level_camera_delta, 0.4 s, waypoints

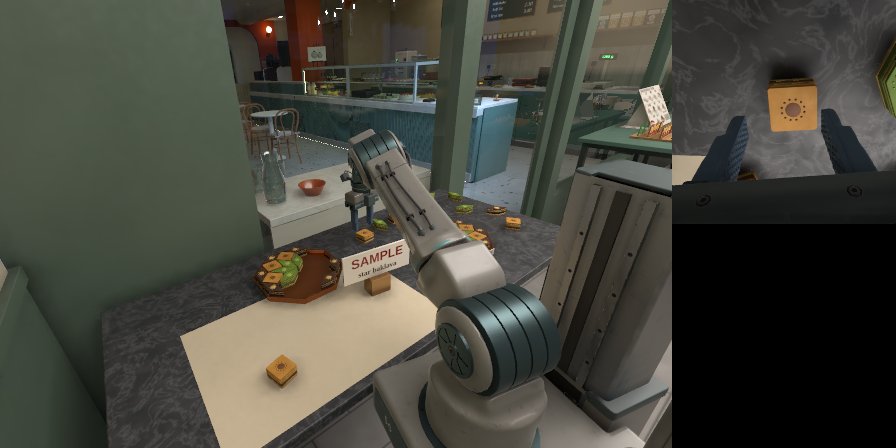R 62 489 988, 0 100 0, 75 0 66, 58. Base. Camera 1415, -3 44 90, 100 6 0

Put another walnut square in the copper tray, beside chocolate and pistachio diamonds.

R506506504500502500500 B500500500
